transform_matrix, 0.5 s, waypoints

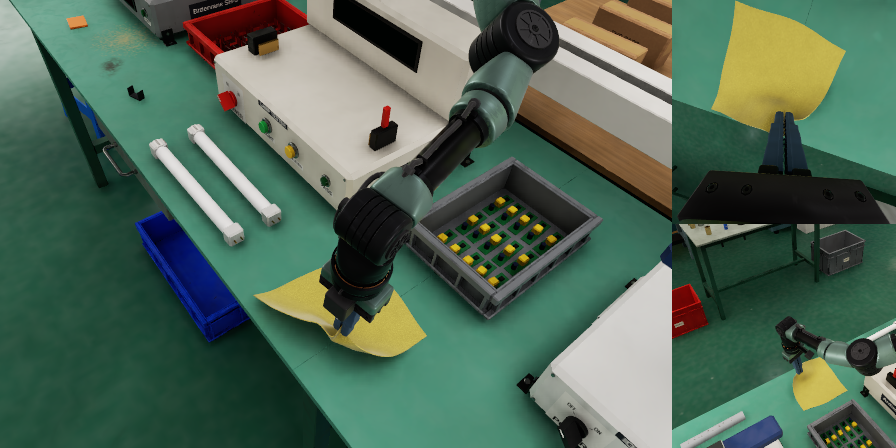R 543 -93 77, -12 -7 -99, 53 84 -12, 2. Camera 910 -89 696, -66 -5 -75, -12 99 5
matrix: -0.838 0.534 -0.115 0.543 0.543 0.837 -0.074 -0.093 0.057 -0.125 -0.991 0.077; gripper: 0.002

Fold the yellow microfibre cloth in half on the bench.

matrix: -0.877 0.434 -0.204 0.505 0.462 0.879 -0.120 -0.096 0.127 -0.200 -0.972 0.115; gripper: 0.000
